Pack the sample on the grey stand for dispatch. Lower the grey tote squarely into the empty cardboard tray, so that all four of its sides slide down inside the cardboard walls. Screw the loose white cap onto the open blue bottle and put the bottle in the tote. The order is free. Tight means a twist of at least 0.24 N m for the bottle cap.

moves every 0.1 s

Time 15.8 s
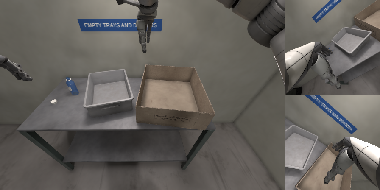C541 R501543386500600500498500600104t509490633i525612635m507613635r489613631e581509326 L395558325500600500502500400104t509510633i525388635m507387635r489387631e347544238

R501499499 L501499499
L502499499
L504499499500499497500
L509500499499499491500
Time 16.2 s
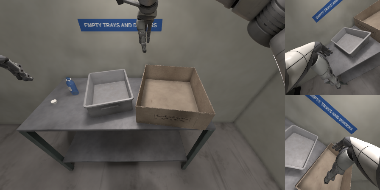C541 R501543386500600500498500600104t509490633i525612635m507613635r489613631e580509326 L396558325504600500503499400104t509510633i525388635m507387635r489387631e347544238

L514501499498498485500
L519500500497496479500
L524498501496495473500
L528494501494494468500
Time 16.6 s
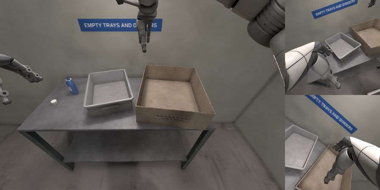C541 R501543386500600500498500600104t509490633i525612635m507613635r489613631e580509326 L405558326532595496506494400104t509510633i525388635m506387635r489387631e347549239

L530489502492493462500
L529482505488491456500
L525474508484490451500
L519467512480490446500
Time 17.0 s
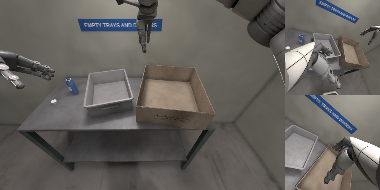C541 R501543386500600500498500600104t509490633i525612635m507613635r489613631e580509326 L420547329587548490507467406104t509510633i525388635m506387635r489387631e347560242

L510462518475490442500e505539514
L498460525470491439500e507539516
L485462534464493437500e510542519
L472470545459497434500e514544523
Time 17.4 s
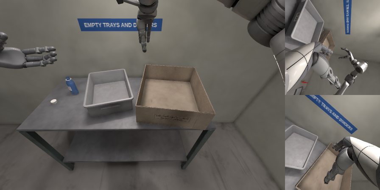C541 R501543386500600500498500600104t509490633i525612635m507613635r489613631e580509326 L419529339595469497477437426104t509510633i525388635m506387635r489387631e350576249

L461484556454501433500e517543525
L456504566450505432500e520543527
L457525573447509433500e523541527
L464542575447512436500e522534526
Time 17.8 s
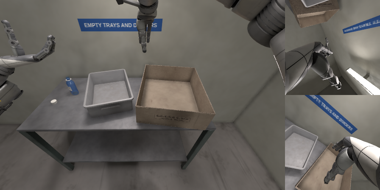C541 R501543386500600500498500600104t509490633i525612635m507613635r489613631e581509325 L395530373522416550408465482104t509510633i525388635m506387635r489387631e357593260

L471546566452510444500e514517518
L472536550458503458500e498493505
L468525540462495473500e487471499
L466529543462488482500e488465507
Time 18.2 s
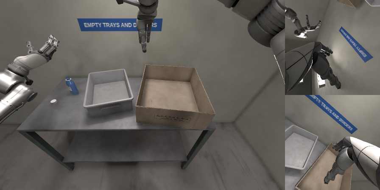C541 R501543385500600500498500600104t509490633i525612635m507613635r489613631e581509325 L379546398483457589402513488104t509510633i525388635m506387635r489387631e358591264

L469545550460486486500e496470519
L478561549458488488500e503477528
L488566539458490489500e506479530
L501565524459495491500e507479530
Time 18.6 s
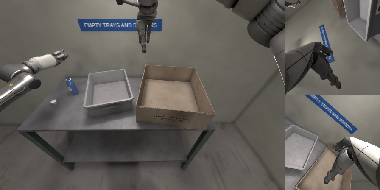C542 R501543386500600500498500600104t509490633i525612635m507613635r489613631e580509325 L370576417466517592408516463104t509510633i525388635m506387635r489387631e358580273

R502499497 L506558511461497492500e509480530
R502498497 L518549503463500491500e511479532
L529539501466502490500e515481535
L536529503471503489500e520485537
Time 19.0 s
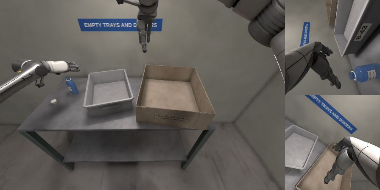C541 R501543385500600500498500600104t509490633i525612635m507613635r489613631e581509325 L377596419471560574410508458104t509510633i525388635m506387635r489387631e362572286

L540518504476503490500e522488537
L540510503480502492500e523490534
L536504502483502493500e522491530
L532499501487502494500e520490526
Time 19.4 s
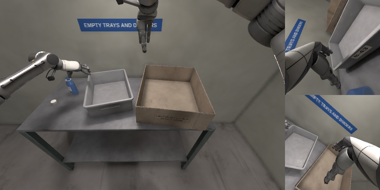C542 R501543385500600500498500600104t509490633i525612635m507613635r489613631e581509325 L395604420484585551409507459104t509510633i525388635m506387635r489387631e370567298

L527499499490502496500e517493521
L520498499492502497500e515494517
L514498499494501498500
L508498499
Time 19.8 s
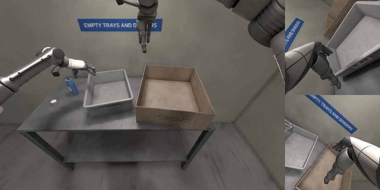C542 R501543385500600500498500600104t509490633i525612635m507613635r489613631e580509325 L403604420488590542408507460104t509510633i525388635m506387635r489387631e375565304

hold
hold
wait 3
L502497498
hold
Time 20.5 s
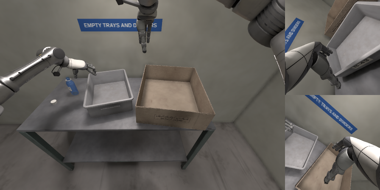C542 R501543385500600500498500600104t509490633i525612635m507613635r489613631e581509325 L403604420488590542409507460104t509510633i525388635m506387635r489387631e375565305

L501498498
hold
hold
hold
R499500498499500502500
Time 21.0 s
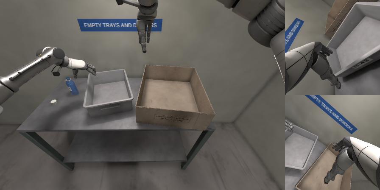C542 R501543385500600500498500600104t509490633i525612635m507613635r489613631e581509325 L403604420488590542409507460104t509510633i525388635m506387635r489387631e375565304

R496501496497500506500
R493502493495501510500
R489503492493502514500e504512504
R485501489490502520500e506515504
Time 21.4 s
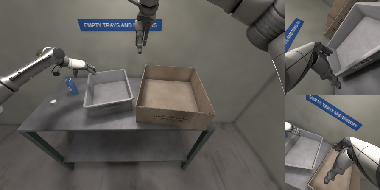C542 R495544382483598491499509600104t509490633i525612635m507613635r489613631e582512326 L403604420488590542409507460104t509510633i525388635m506387635r489387631e375565304

R482498487486503525500e509519505
R481493487483505529500e511523506
R481486487480506533500e513526506
R482478489476507537500e514530505
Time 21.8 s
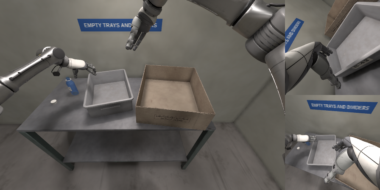C542 R486541377448581473498531595104t509490633i525612635m506613635r489613631e587520328 L403604420488590542409507460104t509510633i525388635m506387635r489387631e375565304

R485468492473509540500e514533505
R489459497470510543500e514536504
R494452503468510545500e512538504
R499449510467509546500e508541504
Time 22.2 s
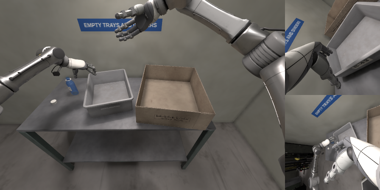C542 R478518376409510461477565572104t509490633i525612635m506613635r489613631e593533329 L403604420488590542409507460104t509510633i525388635m506387635r489387631e375565304

R504450519465509548500e505543504
R507457530464510547500e498545505
R509470541462511545500e491545506
R509491551460513542500e485548506
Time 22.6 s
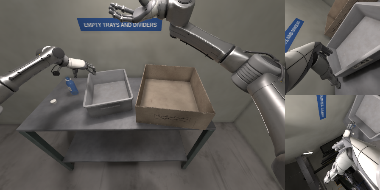C542 R481499392423437490439568540104t509490633i525612635m506613635r489613631e593549331 L403603420488590542409507460104t509510633i525388635m506387635r489387631e374564304

R508516560456516537500e481550504
R505544562453518530500e479549502
R501573559450518523500
R495600550446516515500e476547498
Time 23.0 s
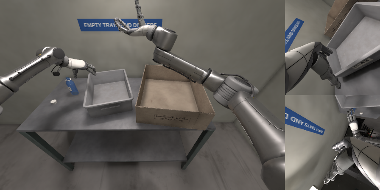C542 R484522421457429556420558513104t509490633i525612635m506613635r489613631e586568332 L403604420488590542409507460104t509510633i525388635m506387635r489387631e375565304

R488618534444514509500e476542496
R480630513443510503500e476535495
R479628496443508500500e475528496
R479616482445505498500e476517498
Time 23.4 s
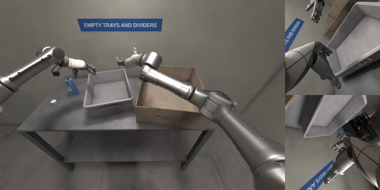C542 R476579427470493595417551477104t509490633i525612635m506613635r489613631e576585329 L403604420488590542409507460104t509510633i525388635m506387635r489387631e375564304

R483595476448505499500e477504502
R490570477452507501500e478492506
R496544484456510503500e479481509
R500523492460512505500e478473511
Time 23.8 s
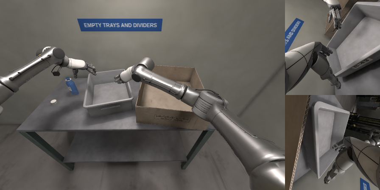C542 R473609419479555581412525460104t509490633i525612635m506613635r489613631e568585330 L403604420488590542409507460104t509510633i525388635m506387635r489387631e375565304

R503506498465514506500e479470511
R505494501470516506500e481469510
R505487502475515506500e482471508
R504484502479513506500e484474505
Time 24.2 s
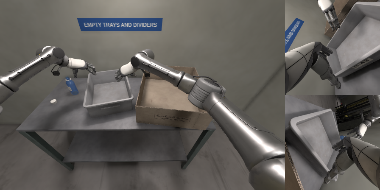C542 R474609419488581558404505473104t509490633i525612635m506613635r489613631e562572334 L403604420488590542409507460104t509510633i525388635m506387635r489387631e375564304

R503485501484511506500e486479504
R502488500488508505500e488485502
R501491499492505503500e490490501
R501495499497503501500
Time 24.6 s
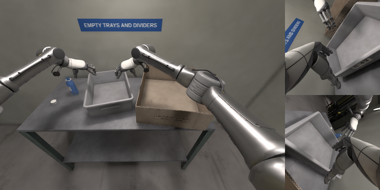C542 R474604419488590542401494486104t509490633i525612635m506613635r489613631e559565336 L403604420488590542409507460104t509510633i525388635m506387635r489387631e375564304

hold
R502498499500500500500
hold
hold
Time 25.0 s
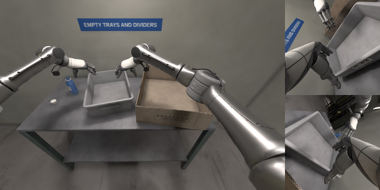C542 R475604419489590542401494487104t509490633i525612635m506613635r489613631e559565336 L403604420488590542409507460104t509510633i525388635m506387635r489387631e375564304

R500507497t500503501i500497501m500497500r500497500 L501507498t500497501i500503501m500503500r500503500
R500515497t501506501i500494501m500493500r500493500 L500514499500501500500t501494501i500506501m500507500r500507500
R501518497t501509500i500491500m500490500r500490500 L501516499t501491500i500509500m500510500r500510500
R502515498t502510500i500490500m500489500r500490500 L501513499t502490500i500510500m500511500r500510500
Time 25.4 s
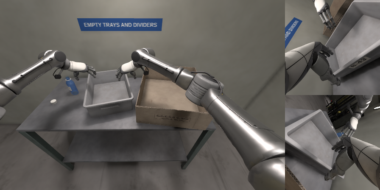C542 R475610419489590542401494487090t510498634i525604636m506604635r489605631e559568335 L403609420489590542408507461090t510502634i525396636m506396635r489395631e375567304

R502507497t502509499i500491499m500489500r500490500 L501508498t502491499i500509499m500511500r500510500
R501501497t502510500i500491500m500489500r500489500 Lt502490500i500510500m500511500r500511500
Rt502510500i500490500m500490500r500489500 Lt502490500i500510500m500510500r500511500
R501499498t501506500i500495500m500495500r500495500 Lt501494500i500505500m500505500r500505500
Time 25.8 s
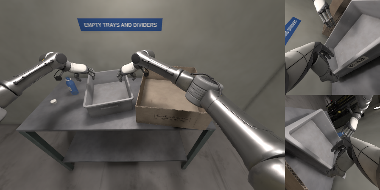C542 R475612419489590542401494486069t512508634i525594636m506593635r489593631e559569335 L403611420489590542408507461068t512492634i525407636m506408635r489407631e375568304

Rt501504500i500496500m500496500r500497500 Lt501496500i500504500m500503500r500503500
Rt500504500 Lt500493500i500504500m500502500
R502498498t500511500i500494500m500496500 Lt500499500i500501500m500501500
R502497497t500501500i500499500m500499500r500499500 Lt500495500i500503500m500502500r500501500
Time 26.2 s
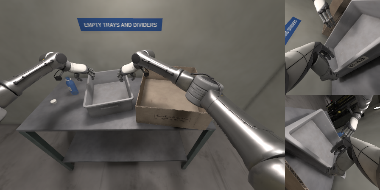C542 R475611418489590542401494486054t513517634i525588636m506588635r489590631e559569335 L403611420489590542408507461058t513486634i525411636m506411635r489410631e375568304

R502498497m500501500 Lt500502500i500499500m500501500
Rt499495500 Lm501500500
Rm500501500 Li500499500m500499500
hold
R501502498t501503500i500497500m500497500r500497500 L502502499t501497500i500503500m500504500r500503500
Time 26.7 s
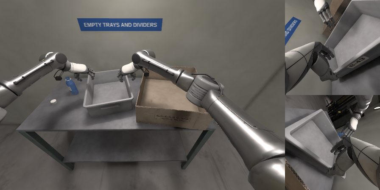C542 R475611418489590542401494486060t512513634i525589636m506589635r489590631e560569335 L403611420489590542408507461060t512487634i525411636m507411635r489410631e375568304

R501508498t501505500i500495500m500495500r500495500 L502508498t501495500i500505500m500505500r500505500
R501517498m500495500r500495500 L502517498i500505500m500505500r500505500
R501525498501500501500t501504500i500495500m500495500r500495500 L501524498500499500500t501496500i500505500m500505500r500505500e505510502
R501528498t501504500i500495500m500495500r500495500 L501528498t501496500i500505500m500505500r500505500
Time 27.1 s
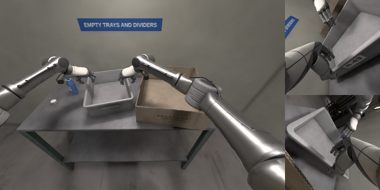C542 R475617418488590542401494486051t513518634i525584636m506584635r489585631e559574334 L403617420489590542408507461050t513482634i525416636m507416635r489415631e376571304

R502526498i500495500m500495500r500495500 L502526498i500505500m500505500r500505500
R502522498t500503500i500495500m500495500r500495500 L502523498t500497500i500505500m500505500r500505500
R502516498t501503500i500495500m500495500r500495500 L501517498t500497501i500505500m500505500r500505500
R502509498t501503500i500495500m500495500r500495500 L501510498t500497500i500505500m500505500r500505500
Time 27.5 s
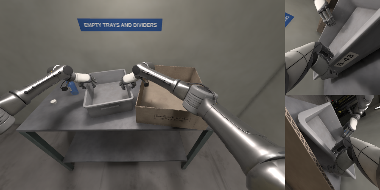C542 R475628418488590542401493486041t514521634i525578636m506578635r489579631e558579332 L403628419489590541409507460040t514479634i525422636m507422635r489421631e377576304

R502503498t501504500i500495500m500495500r500495500 Lt501496500i500506500m500505500r500505500
R501500498i500495500m500495500r500495500 Lt501495500i500506500m500505500r500505500
Rt501503500i500494500m500495500r500495500 Li500506500m500505500r500505500
Rt501503500i500494500m500495500r500495500 Lt501496500i500506500m500505500r500505500
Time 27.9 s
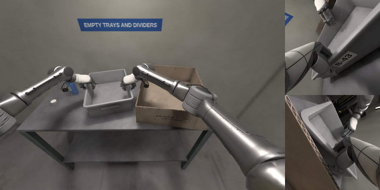C542 R475630418488590542401493486029t514526634i525571636m506571635r489572631e557580332 L403630419489590542409507460027t515473634i525430636m507429635r489428631e377577304

Rt501504501i500494500m500495500r500495500 Lt501496500i500506500m500505500r500505500
Ri500494500m500495500r500495500 Lt501495500i500506500m500505500r500505500
Rt501504500i500494500m500495500r500495500 Lt501496500i500506500m500505500r500505500
Rt501506500i500494500m500495500r500495500 Lt501496500i500506500m500505500r500505500
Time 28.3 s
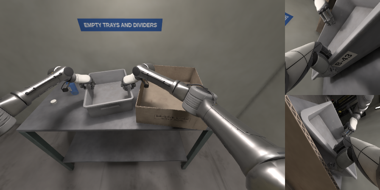C542 R475630418488590542401493486018t515530635i525564636m506565635r489565631e557580332 L403630419489590542409507460016t515468634i525437636m507435635r489435631e377577304

Rt501506500i500494500m500495500r500495500 Lt501496500i500506500m500505500r500505500
Rt501505500i500494500m500495500r500495500 Lt501496500i500506500m500505500r500505500
Rt501505500i500495500m500495500r500499500 Lt501496500m500505499r500505500
Rt501506500m500494500 Lt501496500i500503499m500505499r500500499
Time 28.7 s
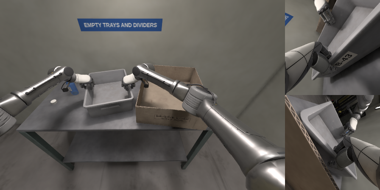C542 R475630418488590542401493486006t516536634i525557636m506560636r489562632e557580332 L404630419489590542408507460005t516464634i525444636m507441636r489439632e378577304

Rm500500499 Lt501496500m500500499
Rt501505500i500498499 Lt501496500r500499499
Rt500501500i500497499m500497499r500499500 Lt501496501
Rt501513495i498490496m500492497r500497499 Lt501489496i498508497m500505498r500501500
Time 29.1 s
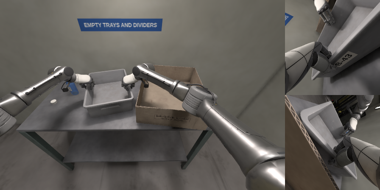C542 R475630418488590542401493486001t517540635i526557636m506559636r489562632e557580332 L403630419489590542408507460002t517460635i525444636m507440635r489438631e378577304

Rt503527488i495482492m499488495r500495498 Lt503475489i496516493m499510496r500503499
Rt505537480i494476488m499485493r500493497 Lt504464480i494523488m499514494r500506498
Rt504536481m499486493 Lt504466482
R502495498t504536481i490479490 L501495499t504467482i495523488
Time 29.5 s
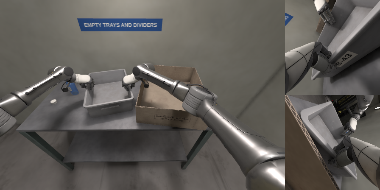C542 R475630418487590542401493486000t517543634i526555636m506558636r489561631e558580332 L404630419489590542408507461000t517457633i525445635m507442635r489439631e378577304

R502489499t504535481i493477488 L501489499t504467482i494522489r500505498
R501480499t504535481 L501480499t504466482
R501471497t504535481 L502471498t504466483
R502462497t504535481e501479505 L502461498t504466483
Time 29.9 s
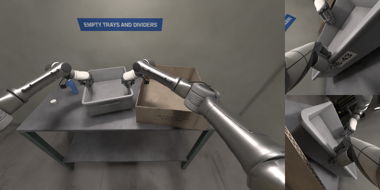C542 R475622418487590542401493486000t517542634i525554636m506557636r489560631e559577332 L404622419489590542408507461000t517458633i525446635m507442635r489439631e377574303

R502455498t504535481e499474507 L501453499t504466482
R502450499t504535481e497473507 L501449499t504466482
R500448499t504535481e495472506 L501448499t503466483
R500447498t504535481 L501447499t503466483r500505498
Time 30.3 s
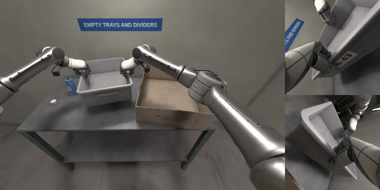C542 R475602418487590542401493486000t517542634i525554636m506557636r489560631e561566335 L404601420489590542408507461000t517458633i525446635m507443635r489439631e375565304

R500450497t504535482i494478489 L501450498t503466482e504476507
R500457496t504536482 L502457497t503466482e504478506
R501468498t504536482i494478489 L502468497t503466482
R502480499t504536482m499488494 L502480498t503466482
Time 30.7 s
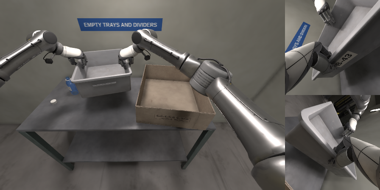C542 R475586418487590542401492486000t517542634i526554636m506557636r489560631e561556336 L404586420489590542408508461000t517458633i525446635m507443635r489440631e375556305

R501490499t504536481 L501490499t503466482
Rt504536482 Lt503466482
Rt504536481 Lt503466482
Rt504536481 L502497497500499502500t503466482
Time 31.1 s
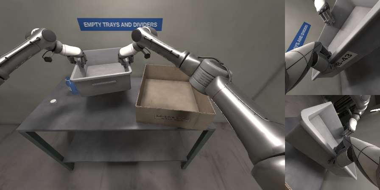C542 R475585418487590542401492486000t517542634i525554636m505557636r489560631e560555336 L404585419490590542408508461000t517458633i525446635m507443635r489440631e375555305

Rt504536481 Lt503466482
Rt504536481 Lt503466482
R505498497500502499500t504536481 L505497499t503466482r500505498
R512498496t503536481 L512498499500500501500t503466482
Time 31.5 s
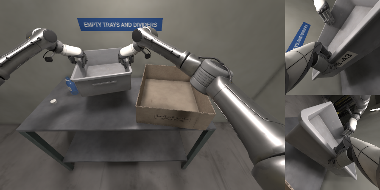C542 R476585418488590542401493486000t517542634i525554636m505557636r489560631e561555336 L405585420489590542408507461000t517458633i525446635m507443635r489440631e375555305

R522498494501503499500t503536481 L521497499500501501500t503466483
R531497493501504499500t503536481 L531496500500502501500t503466483
R540497492500505500500t503536481 L540495502500503501500t503466483
R548497490500506500500t503536481e543504493 L548496503500504502500t503466483
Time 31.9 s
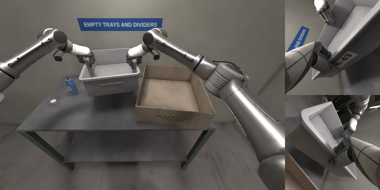C542 R490585415489590543401492491000t517542634i525554636m505557636r489560631e575558335 L419585421491590542406507465000t517458633i525446635m507443635r489440631e379556309

R553497489500507499500t503536481e546502490 L553497502500505501500t503466483
R555497487500507499500t503536481e546503487 L554498500500505501500t503466483
R555497486500506499500t503535481m501487493e544503485 L554499499500504501500t503466483
R555497487500506499500t503535481 L554497501500504501500t503466483e529500520
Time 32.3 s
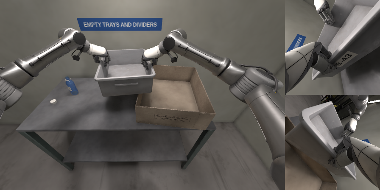C542 R513584411493590544400493500000t517542633i526554636m507557636r489560631e596559329 L442585422494590543404507473000t517458633i525446635m507443635r489440631e387557316

R555497488500506499500t503535482i494477488 L555496503500504501500t502466483e533498521
R555496488500506499500t503535482m497488494 L555496503500504501500t502466483e535498520
R555496488499507499500t503535482m496489494 L555496502500505501500t502466483e537499519
R554494487500507500500t503535482 L554496501500505501500t502467483e538498518
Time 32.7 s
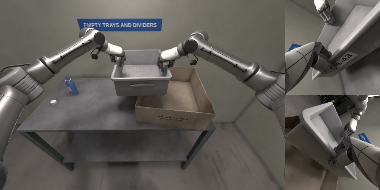C542 R535584406497590544401493508000t517542633i524554636m506557636r489560631e614559319 L466585424498590543402507482000t517458633i525446635m507443635r489440631e400557324

R552495487500506499500t503535482m499488494 L553497501501504501500t502467483e539498517
R551494489500506499500t503535482m500487493 L552498502501504501500t502467483e542497516
R551495490500506499500t502535482 L552499502500504501500t502467483e546496515
R551497489500506499500t502535482 L553500504500504501500t502467483e551496513
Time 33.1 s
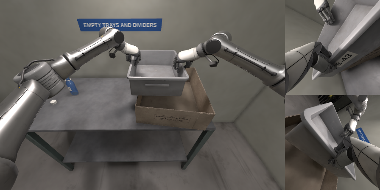C542 R557583402501590544402493516000t517543633i524554636m508557636r489560631e627558308 L490585426502590543401507490000t517458633i525446635m507443635r489439631e416555330

R551497489500506499500t502535482m498488494 L554500505501504501500t502467483e555495512
R549498489500506500500t502535482 L553499504501504501500t502467483e557493508
R543509488500506499500t502535482 L547508502501503501500t502467483e554499505
R536523490500505499500t502535482 L538523501501502501500t502467483r500506497e547506502
